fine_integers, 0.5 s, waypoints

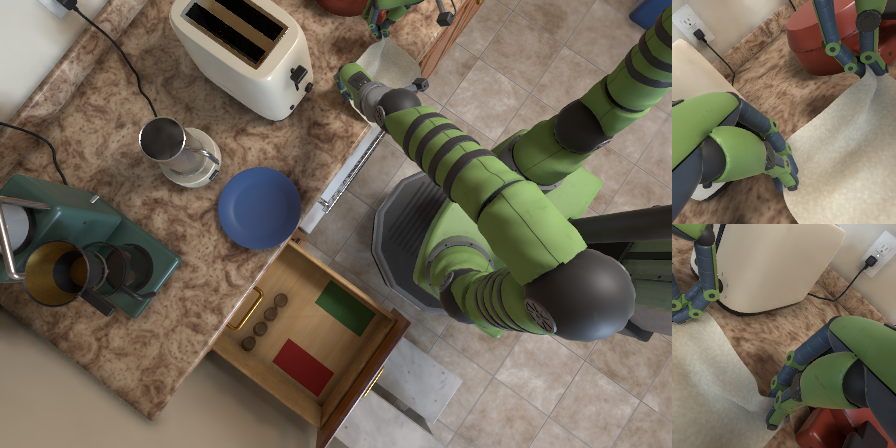R 558 -141 518, 8 5 -100, 88 46 10, 0, tips 15 34 146, 23 47 145, 7 47 144. L 526 23 504, 12 -4 -99, -95 30 -12, 0, tips 17 -48 144, 22 -57 142, 6 -49 144. Camera 348 333 1313, 5 -7 -100, -81 -59 0
55814,-14097,51765,16070,26421,1329,0,1530,3405,14577,2339,4659,14486,689,4666,14446,52567,2275,50393,-18110,24760,-1544,0,1730,-4790,14381,2240,-5734,14201,557,-4875,14432

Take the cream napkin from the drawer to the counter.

59506,-14232,48128,15074,26629,2007,0,1557,4910,14404,2089,3601,13922,618,3990,14092,56032,2258,48264,-17939,24727,-1713,0,1645,-5896,14167,2141,-5129,13996,587,-4199,14042
